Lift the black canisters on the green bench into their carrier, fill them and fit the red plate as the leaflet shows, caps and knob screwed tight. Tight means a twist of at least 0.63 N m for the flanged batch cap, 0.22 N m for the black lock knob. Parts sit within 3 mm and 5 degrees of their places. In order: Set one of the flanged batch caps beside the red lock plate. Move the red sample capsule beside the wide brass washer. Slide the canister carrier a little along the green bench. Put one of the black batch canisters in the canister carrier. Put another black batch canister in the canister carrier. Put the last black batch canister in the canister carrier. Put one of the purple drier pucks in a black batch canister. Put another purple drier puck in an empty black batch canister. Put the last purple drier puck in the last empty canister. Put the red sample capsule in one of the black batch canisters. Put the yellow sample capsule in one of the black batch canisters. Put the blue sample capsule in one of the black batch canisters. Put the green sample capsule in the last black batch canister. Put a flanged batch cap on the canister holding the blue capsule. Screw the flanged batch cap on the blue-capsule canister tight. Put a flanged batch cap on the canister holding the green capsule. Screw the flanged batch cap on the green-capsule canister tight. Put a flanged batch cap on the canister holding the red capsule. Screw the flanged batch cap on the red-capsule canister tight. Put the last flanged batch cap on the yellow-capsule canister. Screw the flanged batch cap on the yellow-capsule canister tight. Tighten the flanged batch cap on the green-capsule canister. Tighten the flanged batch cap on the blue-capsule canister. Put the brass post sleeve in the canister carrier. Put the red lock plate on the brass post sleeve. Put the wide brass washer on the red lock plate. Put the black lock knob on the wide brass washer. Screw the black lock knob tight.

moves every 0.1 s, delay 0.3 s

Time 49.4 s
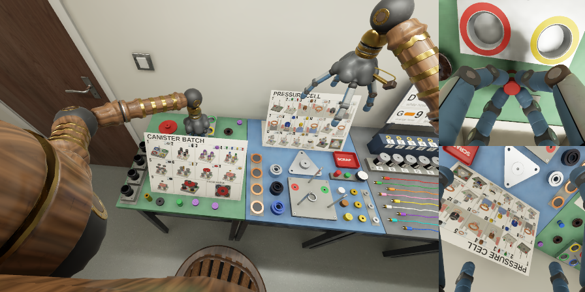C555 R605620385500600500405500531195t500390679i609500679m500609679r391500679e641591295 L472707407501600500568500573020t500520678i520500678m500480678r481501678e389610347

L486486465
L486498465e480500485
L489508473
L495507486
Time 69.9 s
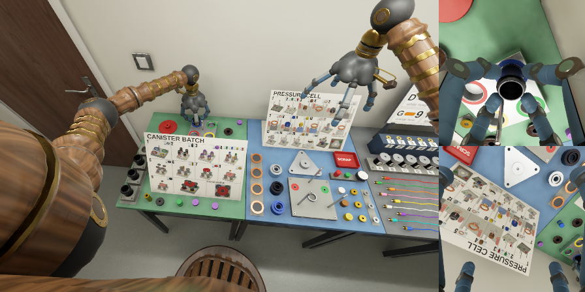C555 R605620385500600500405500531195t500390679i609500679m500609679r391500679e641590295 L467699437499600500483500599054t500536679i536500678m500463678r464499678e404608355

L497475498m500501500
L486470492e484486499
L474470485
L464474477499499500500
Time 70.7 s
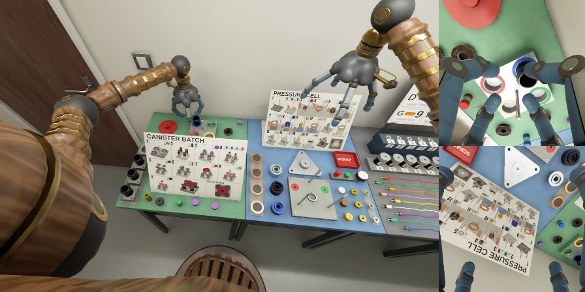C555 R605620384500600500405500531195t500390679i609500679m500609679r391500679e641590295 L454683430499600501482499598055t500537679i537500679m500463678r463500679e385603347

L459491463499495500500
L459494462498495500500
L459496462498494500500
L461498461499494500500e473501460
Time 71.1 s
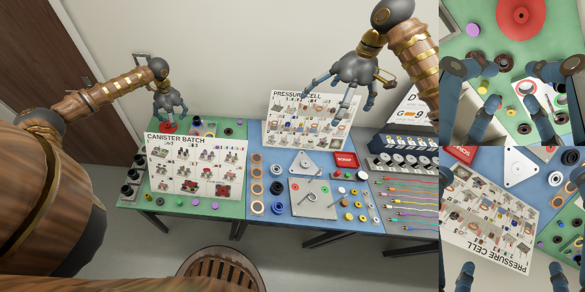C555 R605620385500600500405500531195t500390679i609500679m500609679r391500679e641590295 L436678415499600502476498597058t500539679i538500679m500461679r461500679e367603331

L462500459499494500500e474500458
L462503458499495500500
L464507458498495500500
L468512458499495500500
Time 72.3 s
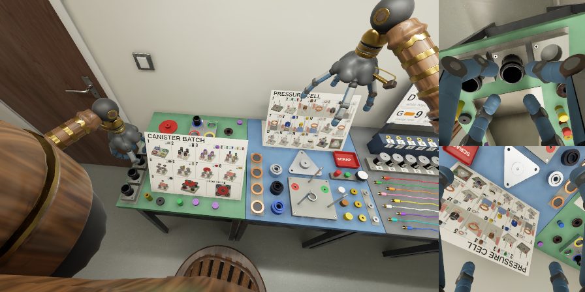C555 R606620385500600500405500531195t500390679i609500679m500609679r391500679e641590296 L401689372500600500458500591058t500539679i538500679m500461679r461500679e346610283

L500518499
L500519499
L500515499
L501509499
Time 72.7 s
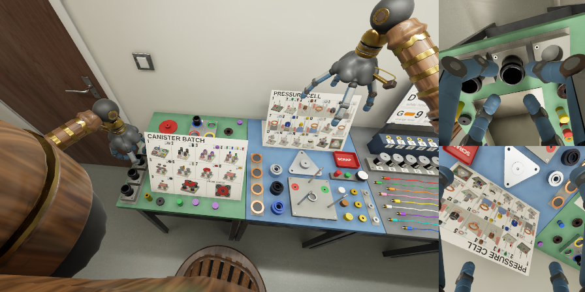C555 R606620385500600500405500531195t500390679i609500679m500609679r391500679e641590296 L400692372500600500458500591058t500539679i538500679m500461679r461500679e346612283

hold
hold
Lt500498500i497500500m500502500r503500500
Lt500492500i492500500m500508500r509500500
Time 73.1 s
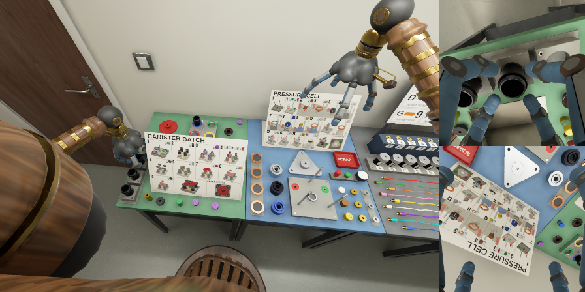C555 R606620385500600500405500531195t500390679i609500679m500609679r391500679e641590296 L400698372500600500458500591058t500539679i538500679m500461679r461500679e347614283

Lt500489500i488500500m500511500r512500500
Lt500489500i488500500m500512500r512500500
Lt500499499i497500498m500502499r503500498
Lt500493495i488501492m500510493r512500492
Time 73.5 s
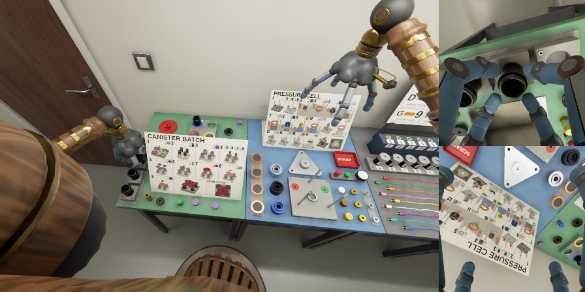C555 R606620385500600500405500531195t500390679i609500679m500609679r391500679e641590296 L400698372500600500458500591045t500532679i532500679m500467679r468500679e347614283

Lt500486491i477501486m500521487r523500486
Lt500482491i473501485m500525486r527500485
Lt500483491m500523488r525500486
hold
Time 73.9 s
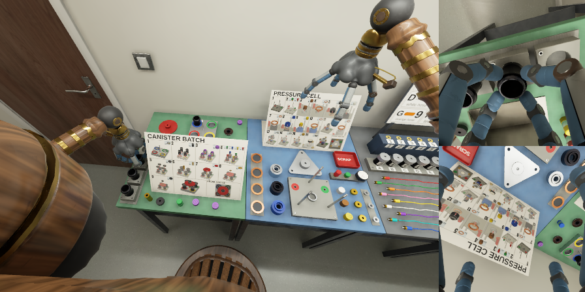C555 R606620385500600500405500531195t500390679i609500679m500609679r391500679e641590296 L400698372500600500458500591039t500530678i529500678m500472677r471500678e347614283

hold
hold
hold
L500497499
hold
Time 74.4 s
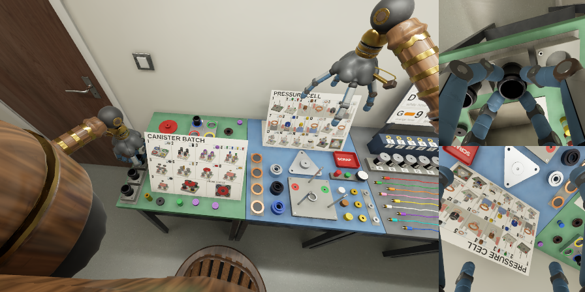C555 R606620385500600500405500531195t500390679i609500679m500609679r391500679e642590296 L400698372500600500458500591038t500529677i529500678m500472677r472500677e347614283

Lm499522488r525501487
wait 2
L501490498
L501481499
L500475500
L500472502
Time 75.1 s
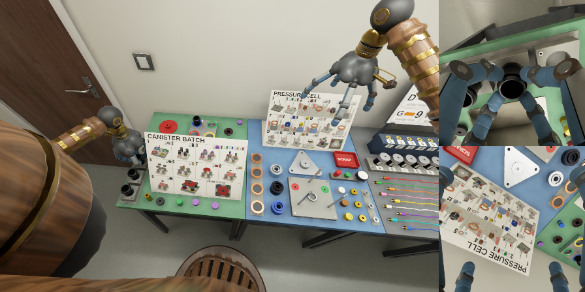C555 R606620385500600500405500531195t500390679i609500679m500609679r391500679e642590296 L400697372500600500458500591038t500529677i529500678m500472677r471500677e347613283

L501462508500499500500
L503454515500498500500r525502486
L506451519500496500500
L511451521500495500500
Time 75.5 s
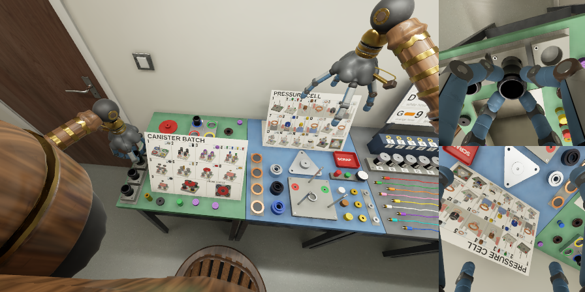C555 R606620385500600500405500531195t500390679i609500679m500609679r391500679e642590296 L400686373500600500458500591038t500529677i529500678m500472677r471500677e345608285

L517453523500494500500
L523456524500493500500e509479543
L529461525500492500500
L535466526500491500500
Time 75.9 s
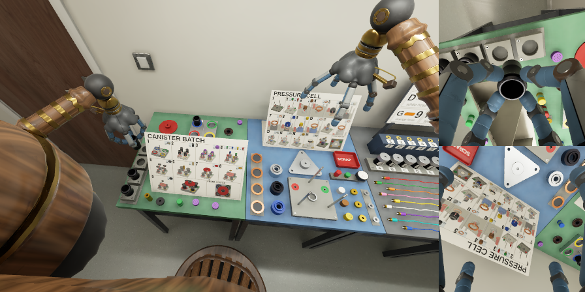C555 R606620385500600500405500531195t500390679i609500679m500609679r391500679e642590296 L404665383500600500452500588038t500529677i529500677m500472677r471501677e345599298

L540472526500491500500e520476550
L543478526500491500500e521469549
L545484525500490500500e527481547
L547490524501490500500e532494544
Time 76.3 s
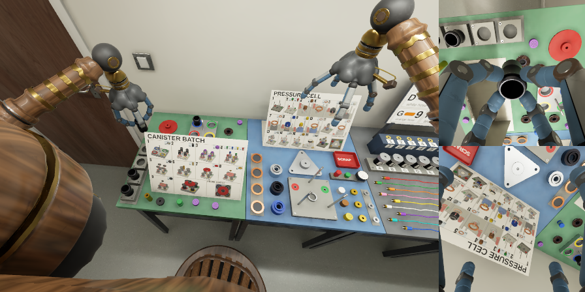C555 R606620385500600500405500531195t500390679i609500679m500609679r391500679e642590296 L418649394500600500441500581038t500529677i529500677m500472677r471501677e352590317

L548496524501490500500e535498542
L548500524501490500500e538500540
L548506523501490500500e539504536
L548511522501490499500e541508533
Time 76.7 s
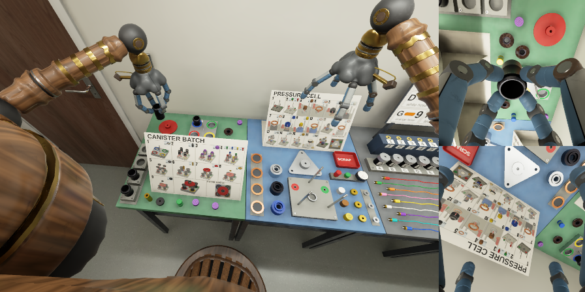C555 R605620385500600500405500531195t500390679i609500679m500609679r391500679e641590295 L438644406499600500429500571038t500529677i529500677m500472677r471501677e365584336

L547517521501490499500e542510530
L544521520501491500500m500521489e542510527
L542527519501491500500e542513523
L539531518501491500500e541514519
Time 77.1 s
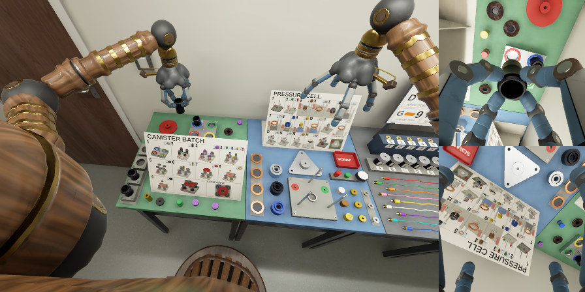C555 R605620385500600500405500531195t500390679i609500679m500609679r391500679e641590295 L459648417500600499419500558038t500529677i529500677m500472677r471501677e382587351

L534535517502492500500
L530540515502492500500
L524545513501493500500e537528506
L519547512501494499500
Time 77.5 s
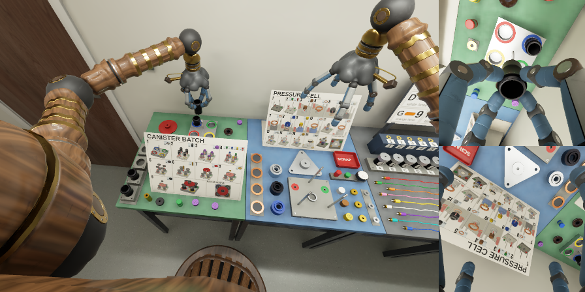C555 R605620385500600500405500531195t500390679i609500679m500609679r391500679e641590295 L477661426499600498411500546038t500529677i529500677m500472677r471501677e399593359

L512543509502495499500
L505535505502497500500
L501520502502498500500
hold
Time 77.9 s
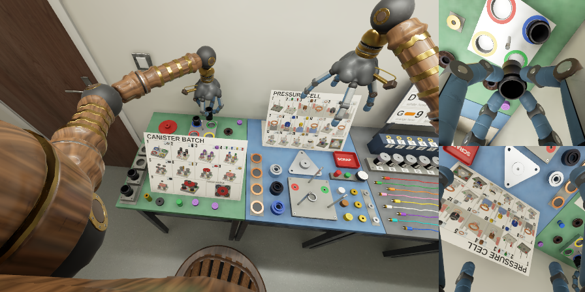C555 R605620384500600500405500531195t500390679i609500679m500609679r391500679e641590295 L487681432500600498407501537038t500529677i529500677m500472677r471501677e413603360

hold
hold
hold
hold
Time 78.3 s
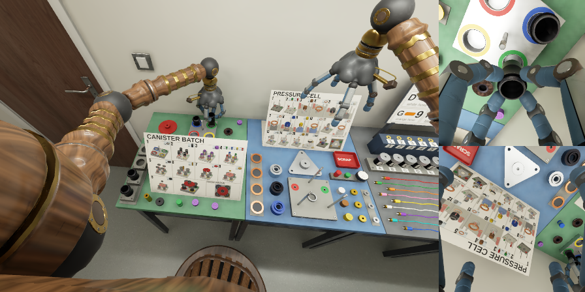C555 R605620384500600500405500531195t500390679i609500679m500609679r391500679e641590295 L488689434500600500406500534038t500529677i529500677m500472677r471501677e414606360

L499499499
L499500499
hold
hold
hold
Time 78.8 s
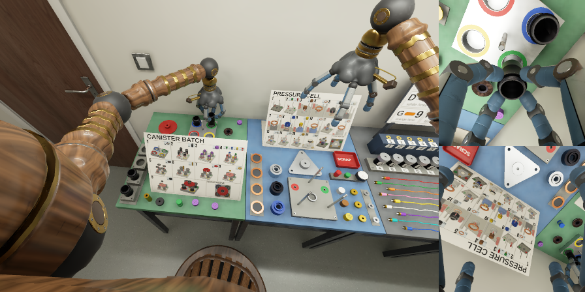C555 R605620384500600500405500531195t500390679i609500679m500609679r391500679e641590295 L488689434500600500406500534038t500529677i529500677m500472677r471501677e414606360

L499508498i475502486m501521489
L499519499
L500521499e511507500
L500516499e510504501
L500508498
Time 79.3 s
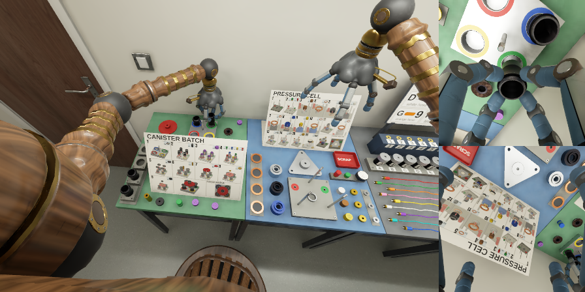C555 R605620385500600500405500531195t500390679i609500679m500609679r391500679e641590295 L488693434500600500406500534038t500529677i529500677m500472677r472501677e415609359

L500501498
hold
hold
L500499499t500487494i480501490m500516493r519501491
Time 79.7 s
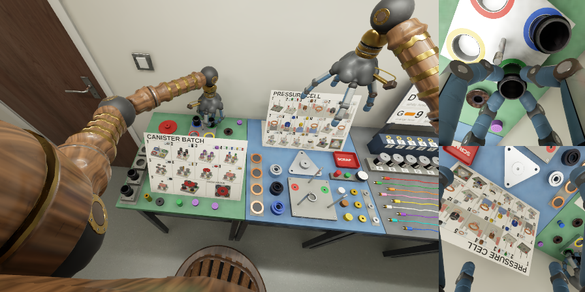C555 R605620384500600500405500531195t500390679i609500679m500609679r391500679e641591295 L488699434500600500406500534038t500529677i529500677m501472677r472501677e416610359

Lt500496498i493500497m500506498r507500497
Lt500501500i501500500m500499500r499500500
Lt500501500i501500500
Lt500502500i501500500m500499500r499500500
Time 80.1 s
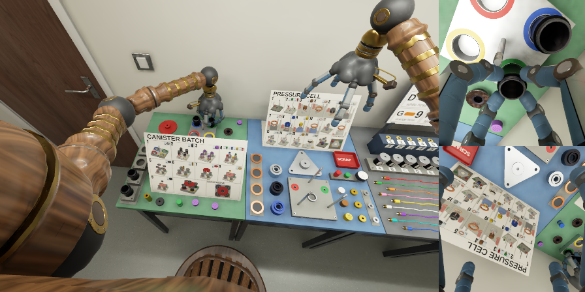C555 R605620384500600500405500531195t500390679i609500679m500609679r391500679e641591295 L488699434500600500406500534038t500529677i529500678m501472677r471500678e416610359

Lt500502500i502500500m500498500r498500500
hold
Lm500498499
Lt500501500i503500500m500498500r497500500
Lt500502500i503500500m500497501r496500500
L500497498t500503501i503500501m499496502
L500487498r498500501
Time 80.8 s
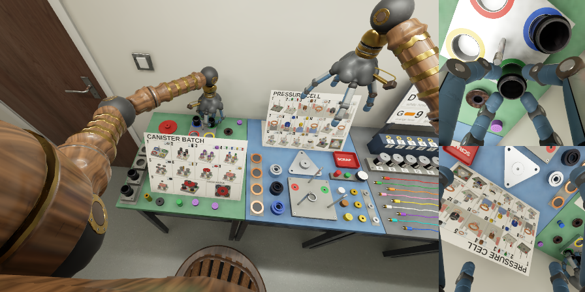C555 R605620385500600500405500531195t500390679i609500679m500609679r391500679e641591295 L488699434500600500406500534046t500533678i533500678m501468677r467500678e416610359

L499474496r499500501
L495464489i501500500
L490458482e480485500
L485456477e475484498
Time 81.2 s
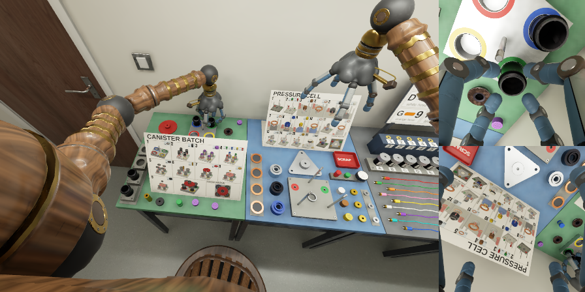C555 R605620384500600500405500531195t500390679i609500679m500609679r391500679e641591295 L488694433500600500406500534052t500536679i536500679m500464679r464500679e414608359

L481456474e473486495
L477459473e471488492
L473461473t500503500i502500500m500497500r498500500e471488490
L470464473498501500500e471489488
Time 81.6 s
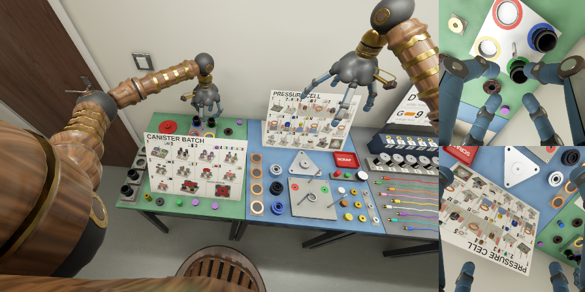C555 R605620385500600500405500531195t500390679i609500679m500609679r391500679e641591295 L482675424500600501406499534053t500536679i537500679m500464679r464500679e401602357

L469466472498502500500t500502500e471489486
L467469471498503500500e470491483
L465470471e469490481
L464473470499503500500e466479480
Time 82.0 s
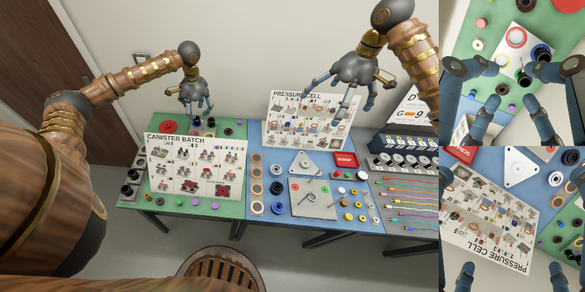C555 R605620385500600500405500531195t500390679i609500679m500609679r391500679e641590295 L469659413500600501407500536058t500539679i538500679m500461679r462500679e385597350

L462476469499503501500e464470478
L461479469498503501500e466478474
L460481468498503500500e470490470
L459485468498503500500e469489466
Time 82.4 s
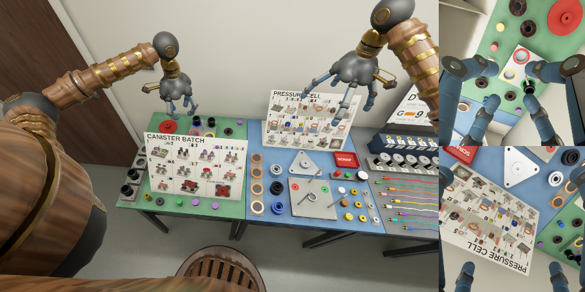C555 R605620385500600500405500531195t500390679i609500679m500609679r391500679e641590295 L453647400500600502408499539058t500539679i539500679m500461679r462500679e368589339

L459489468499504500500e467475463
L458494467499504500500e469479459
L458498466499503500500e473493455
L459505466499503500500e477502453
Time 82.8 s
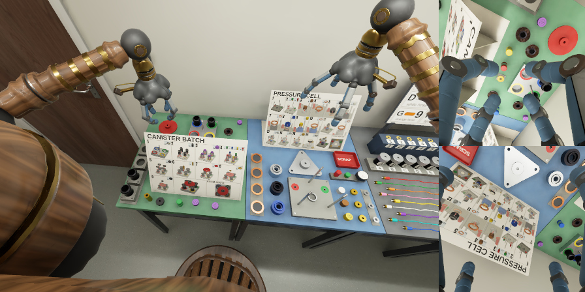C555 R605620385500600500405500531195t500390679i609500679m500609679r391500679e641590295 L435640387500600501410499544058t500539679i539500679m500461679r462500679e353581322

L461512467499504500500e481506453
L464519468499504500500e486510455
L467525470499503501500e489512457
L471533473499503501500e492513460
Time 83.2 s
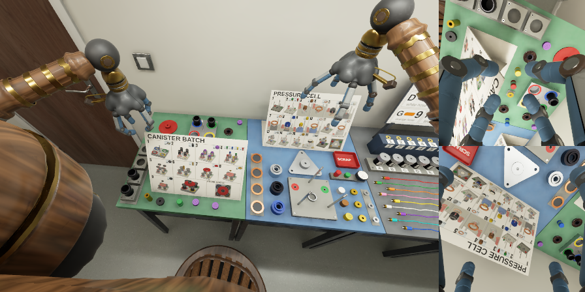C555 R605620385500600500405500531195t500390679i609500679m500609679r391500679e641591296 L416643372501600501413500549058t500539679i539500679m500461679r462500679e341581299

L476539475500503500500
L482543478500503500500
L487545481500502501500e497496484
L492548484500502501500e494475498
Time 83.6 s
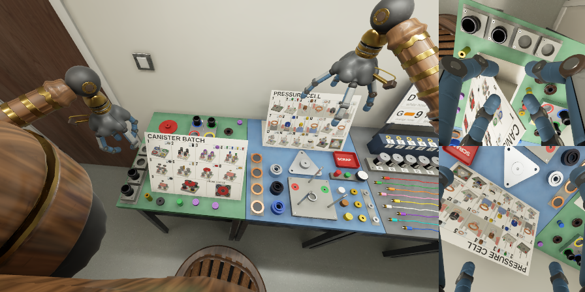C555 R606620385500600500405500531195t500390679i609500679m500609679r391500679e642590296 L403658361501600500416501554058t500539679i539500679m500461679r462500679e337588279

L495548487500502501500e496473510
L497542490500502500500e498476516
L499532493e500482518
L500517495501500500500e500490511
